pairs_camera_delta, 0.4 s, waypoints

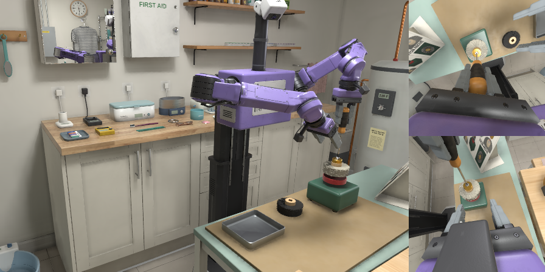R 453 19 1188, 57 58 59, 56 25 -79, 60. L 537 -60 1268, -2 96 29, -100 -1 -6, 30. Base. Camera 657, 2 -96 -29

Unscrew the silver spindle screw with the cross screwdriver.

R: position x=+0 y=+0 z=+0 | L: position x=+0 y=+5 z=+1 grip=-9 | base forward=+0 left=+0 turn_left=+0.0
